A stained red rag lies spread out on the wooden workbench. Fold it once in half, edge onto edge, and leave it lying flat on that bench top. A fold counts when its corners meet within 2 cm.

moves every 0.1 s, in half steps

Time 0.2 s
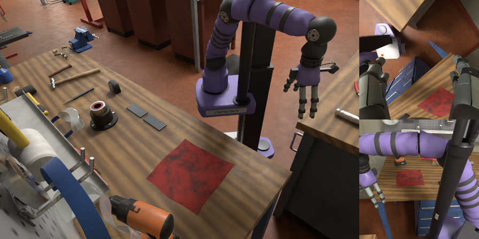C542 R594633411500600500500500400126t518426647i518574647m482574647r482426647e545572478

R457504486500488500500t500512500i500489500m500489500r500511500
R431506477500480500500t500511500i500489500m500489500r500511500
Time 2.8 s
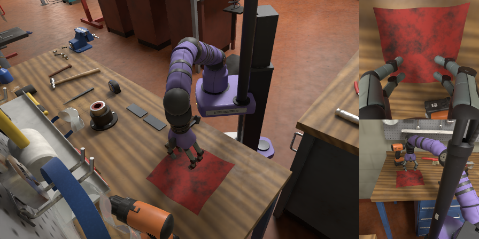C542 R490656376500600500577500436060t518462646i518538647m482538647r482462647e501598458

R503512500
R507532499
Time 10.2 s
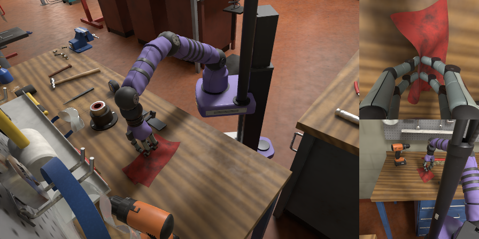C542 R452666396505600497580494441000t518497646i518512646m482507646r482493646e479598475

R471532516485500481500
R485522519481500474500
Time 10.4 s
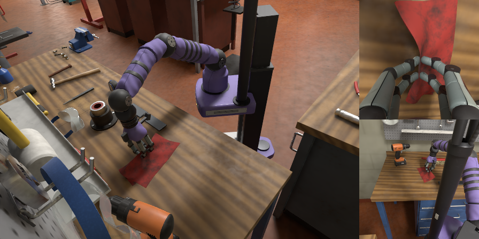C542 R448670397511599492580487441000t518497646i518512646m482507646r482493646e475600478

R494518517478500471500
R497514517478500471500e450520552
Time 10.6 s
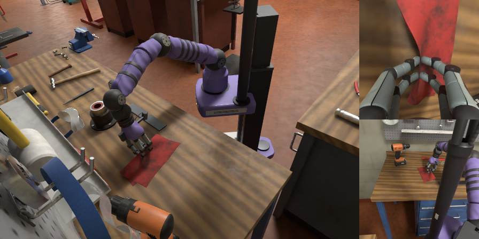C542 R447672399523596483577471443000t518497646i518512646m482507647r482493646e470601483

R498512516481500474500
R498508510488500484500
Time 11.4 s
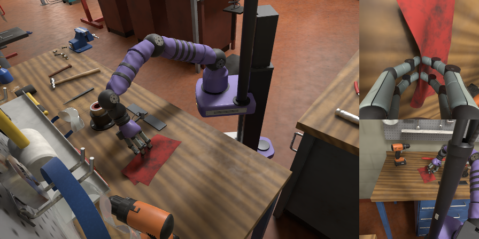C542 R447674401535590474573456447000t518496646i518512646m482508647r482493646e463604490

R499492501504500504500t500480500i500511500m500515499r500485500
R499490501508500509500t500478501i500516501m500519500r500481501
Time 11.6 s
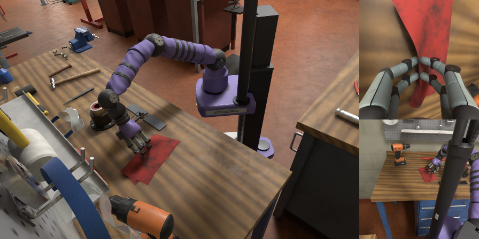C542 R447673401534591475573458446004t518490645i518510644m482509644r482491644e464603489

R499484501511500514500t500482502i500518502m500519502r500480502
R494482503512500519500t500494501i500508501m500509501r500491501
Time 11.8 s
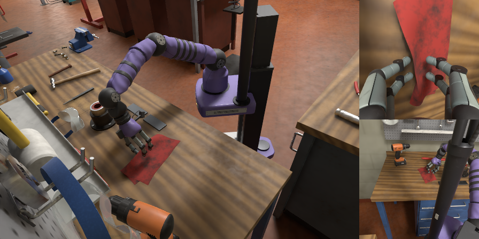C542 R446672401529593479575464445033t518474646i518523646m482524646r482476646e466602488

R494478500515500522500m500502500r500498500
R492476494515500522500t500501500m500499500
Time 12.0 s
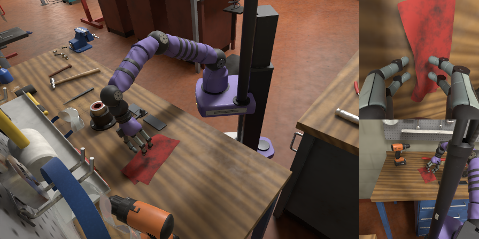C542 R446670402524595482577470444037t518473647i518526646m482526646r482474647e469599485

R484476477516500520500t500501500
R474478461515500522500
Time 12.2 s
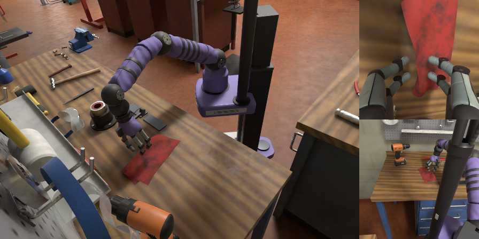C542 R443667400514598489579482442036t518474647i518526646m482526646r482474646e472600480

R469486450509500521500
R462490445505500520500
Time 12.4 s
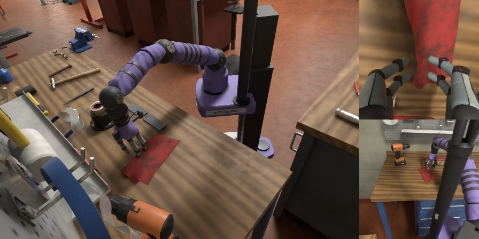C542 R440665394506600493580491441036t518474647i518526646m482525646r482474646e475606472

R463498447498502521500
R469506450490502521500
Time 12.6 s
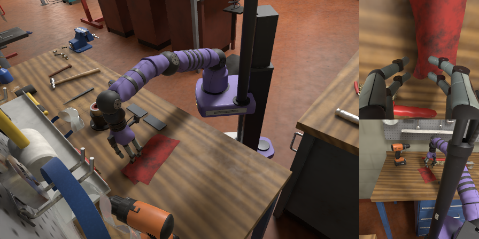C542 R435665388499600493581497441036t518474647i518526646m482525646r482474646e479614463

R475502465488500517500
R486502483
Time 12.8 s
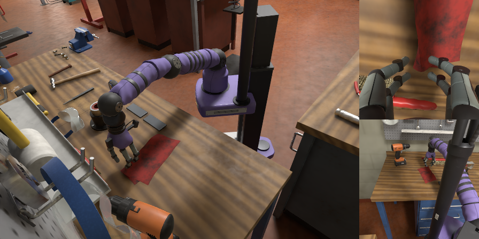C542 R432665384493599489581499441036t518474647i518526646m482525646r482474646e480616461

R497500494497500503500
hold
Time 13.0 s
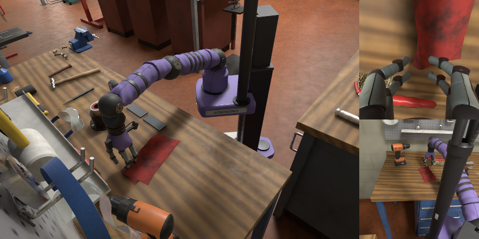C542 R432665384492599488581500441036t518474647i518526646m482525646r482474646e480616461

hold
R500500500
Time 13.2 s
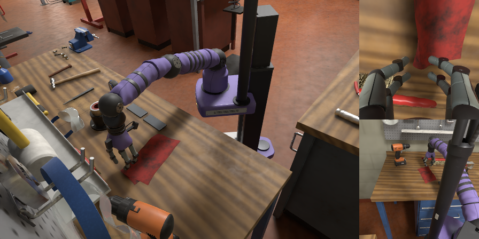C542 R432665384491599488581500441036t518474647i518526646m482525646r482474646e479615462

R501506501
R503520500501500499500
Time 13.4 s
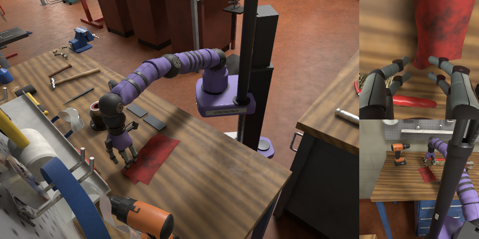C542 R432666384491599488580500441036t518474647i518526646m482525646r482474646e479615462

R504528499503500497500
R504532499503500497500
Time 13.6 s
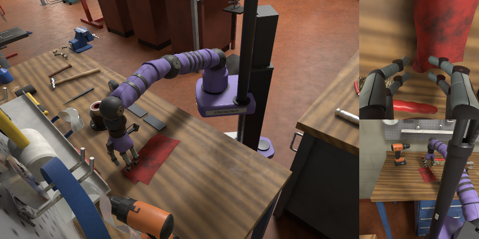C542 R432669384492599489580500441036t518474647i518526646m482525646r482474646e479616462

R503528500503500497500
R501522501
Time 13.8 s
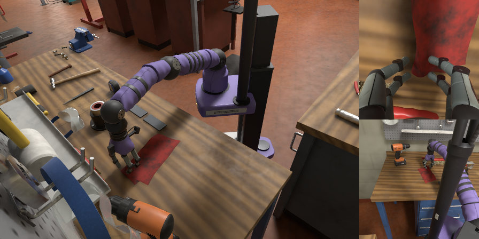C542 R432672384493599490580499441036t518474647i518526646m482525646r482474646e479618461

R501514499
R500504500
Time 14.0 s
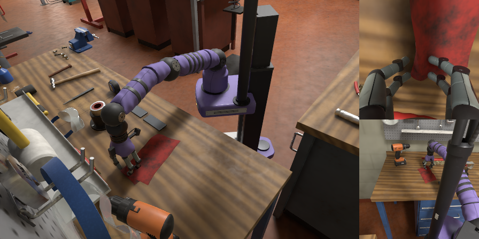C542 R432674384494599490580499441036t518474647i518526646m482525646r482474646e478618461

hold
Rt500503500i500498500m500498500r500502500
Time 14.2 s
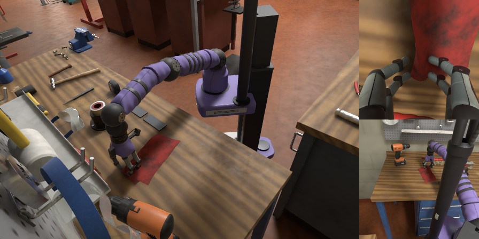C542 R432674383494599490580499441036t518474647i518526646m482525646r482474646e478618461

Rt500505500i500495500m500496500r500505500
Rt500505500
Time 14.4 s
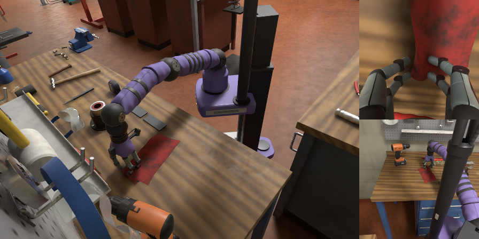C542 R432674384494599490580499441031t518477647i518524646m482524646r482476646e478618461

Rt500505500i500495500m500496500r500505500
Rt500505500i500495500m500496500r500505500
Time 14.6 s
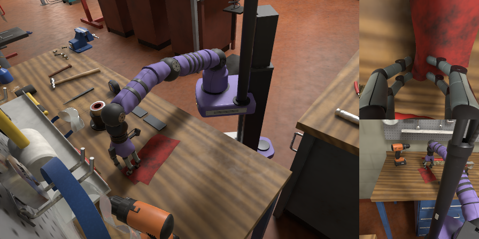C542 R433674384494599490580499441025t518480647i518521646m482522646r482479646e478618461

Rt500505500i500495500m500496500r500505500
Rt500505500i500495500m500496500r500505500
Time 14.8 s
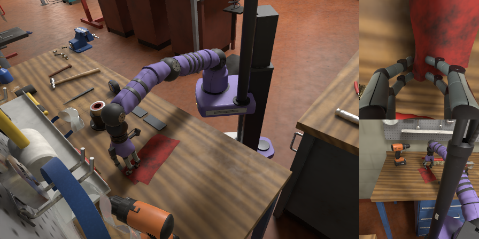C542 R433674384494599490580499441018t518484647i518518646m482519646r482482646e478618461

Rt500505500i500495500m500496500r500505500
Rt500505500i500495500m500496500r500505500
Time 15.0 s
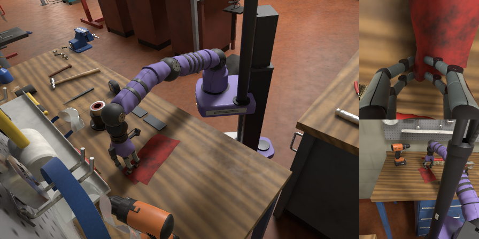C542 R433674384494599490580499441014t518486647i518516646m482517646r482484647e478618461

Rt500505500i500495500m500496500r500505500
Rt500505500i500495500m500496500r500505500
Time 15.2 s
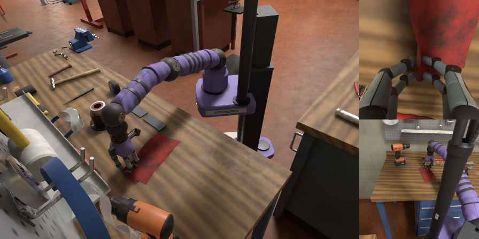C542 R433674384494599490580499441007t518490647i518513647m482515646r482487647e478618461

Rt500505500i500495500m500496501r500505500
Rt500505500i500495500m500496501r500505500
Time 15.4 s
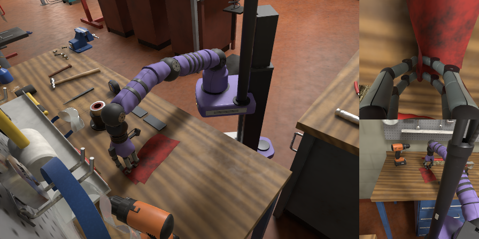C542 R432674384494599490580499441003t518492647i518511647m482512646r482490647e478618461

Rt500506499i500494499m500495500r500506499
R501500501503500500500t500507499i500493499m500494499r500507499
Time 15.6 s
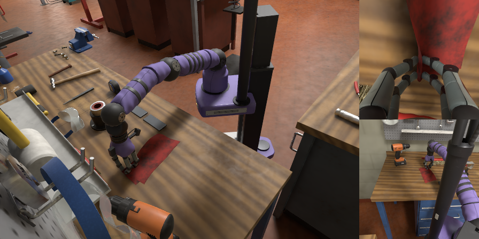C542 R432674384494599490580499441002t518493648i518511648m482511647r482491648e478618461

Rt500503499i500497499m500494500r500507499
R500502500500500500500m500494499r500507499
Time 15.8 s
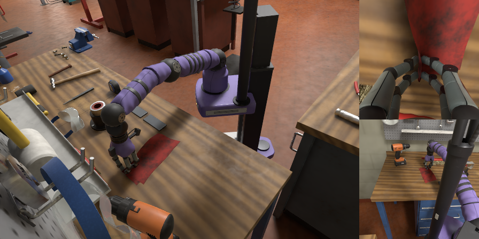C542 R433674384494599491580500441002t518494648i518511648m482510648r482492648e479619460

Rm500496499r500503498
Rt500517492i500478489m500480490r500521489
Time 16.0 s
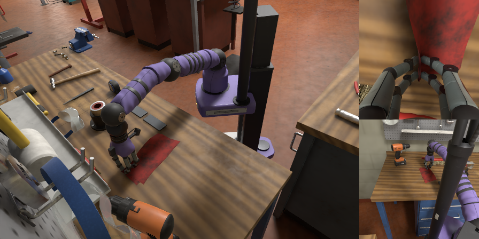C542 R432674384493599491580500441002t518494648i518511648m482509648r482492648e479618461

Rt500528483i500462476m500464476r500537475
Rt500536474i500452462m500455463r500547461
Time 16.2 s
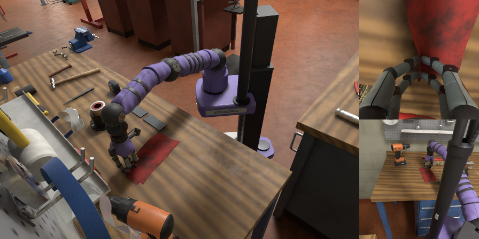C542 R433674384493599491580500441000t518494648i518511648m482509647r482492648e479618461

hold
Rr500546462
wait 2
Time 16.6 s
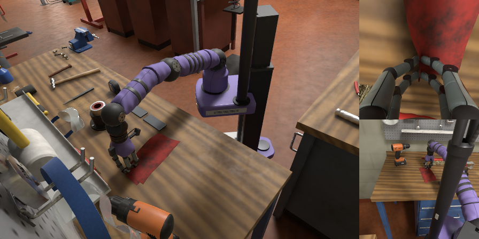C542 R432674384493599491580500441000t518494648i518511647m482508647r482493647e479618461

R504482502495498494500
R506462503488498487500
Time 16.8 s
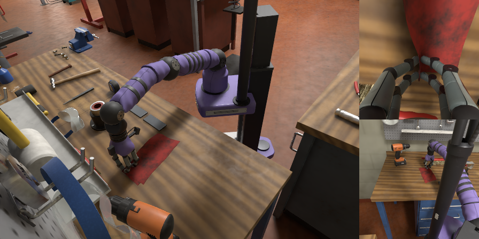C542 R433673383495599489581497441000t518494648i518511647m482508647r482493647e478617462

R507446504482498481500
R511442500482496478500
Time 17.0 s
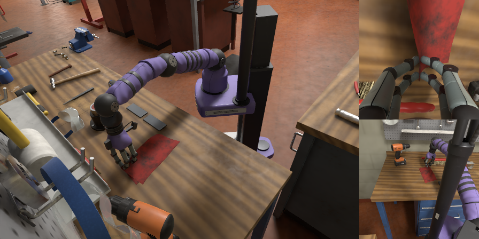C542 R434666384504598481581485443000t518495648i518511648m482508647r482493647e476615465

R513446502482496478500
R511462500482496481500m500455464
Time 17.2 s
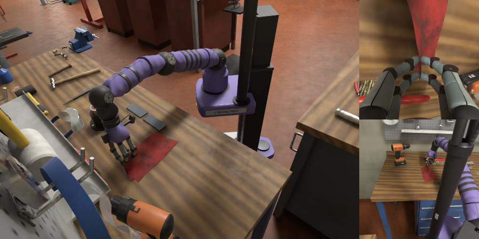C542 R435660384512596475580475445000t518495647i518511648m482508647r482493647e474614467

R499494493482496487500
R486522483481496488500
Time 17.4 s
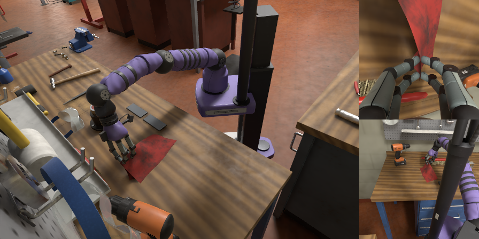C542 R434660383517593468579468448000t519495647i518511648m482508647r482493647e472614470

R479538478478496488500
R475542480475494488500
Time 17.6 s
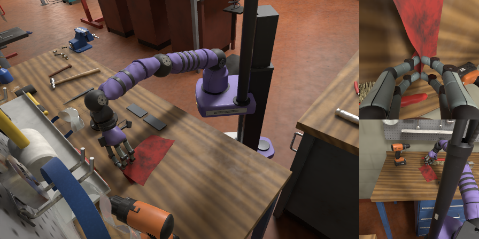C542 R434664380520591463579462452000t519495647i518511647m482508647r482494647e470618470

R471540486475494488500
R469538488473496489500
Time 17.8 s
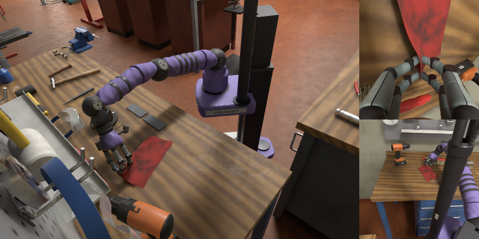C542 R430669378527584453578452459000t519495647i518511647m482508647r482494647e467623471

R476528489476496492500
R482522492482496495500
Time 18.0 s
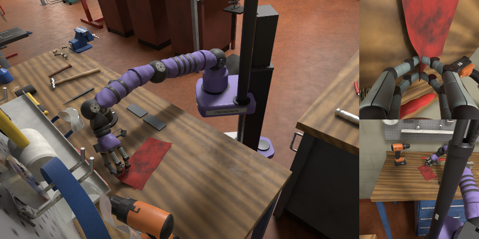C542 R428672377530579447577447465000t519495647i518511647m482508647r482494647e464627473

R492514494
hold
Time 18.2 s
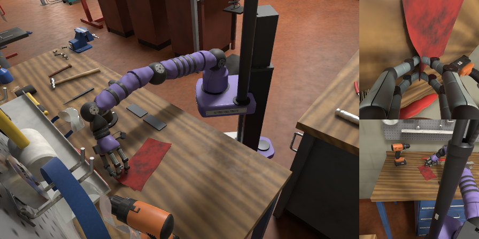C542 R427673376530578445577446466000t519495647i518511647m482508647r482494647e463629473

hold
hold
R500498500499500501500t500530479i500456468m500459469r500541468
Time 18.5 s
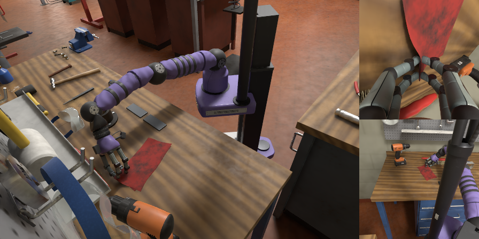C542 R427673376530578445577446466000t519495647i518511647m482508647r482494647e462629473

R501496499t500512491i500476486m500479487r500520486
R501492501504502504500t500488498i500504497m500506498r500492498
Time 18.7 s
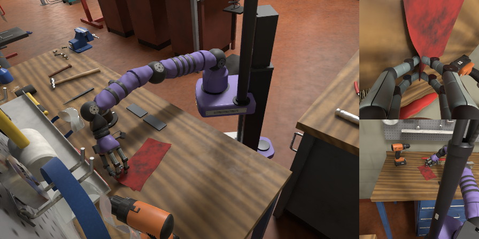C542 R426673376530577444577446466000t519494647i518510647m482509647r482493647e462628474

R499492501508504509500t500480500i500515500m500517500r500481500
R496488504515508516500t500479501i500519501m500519501r500479501
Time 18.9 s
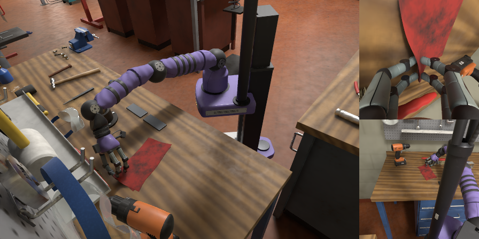C542 R426672377527580446578450464012t519485646i518513645m482513645r482487645e463626474

R493484507519510520500t500488501i500514501m500514501r500485501
R493482507522510523500t500497500i500505500m500505500r500495500
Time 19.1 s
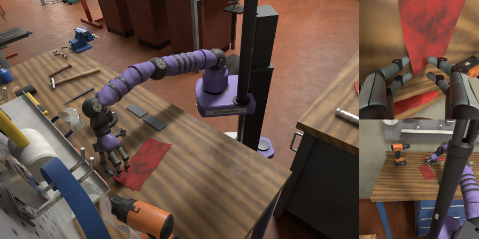C542 R425670377518585451580458457036t519473646i518525647m482525646r482474646e465622473

R491484508523510525500t500501500
R490484507523510528500m500499500r500501500
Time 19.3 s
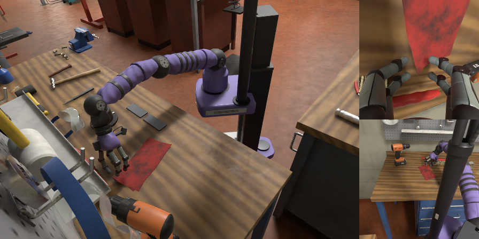C542 R424669378509591459582470451037t519473646i518526646m482526646r482473646e468619471

R490484507523510528500
R494494505522510526500
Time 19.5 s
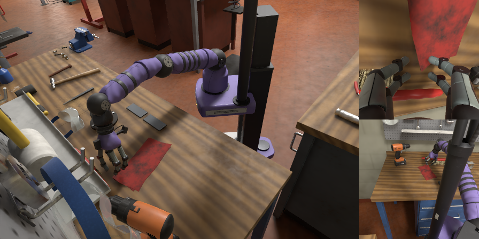C542 R422667379498594467582483446036t519474646i518526646m482526646r482474646e472617468

R494502505522510523500
R494510505515508516500
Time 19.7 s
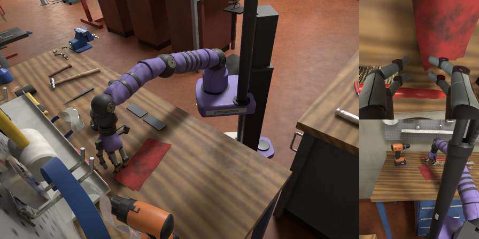C542 R422667380490596472582492443036t519474646i518526646m482525646r482474646e475617465

R494520503508504509500
R493520507
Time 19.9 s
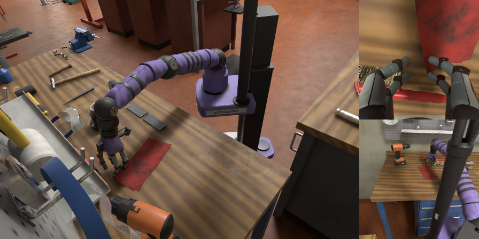C542 R421670381484596478580500441036t519474646i518526646m482525646r482474646e476617464

R496522504501500501500
R497518503503500500500
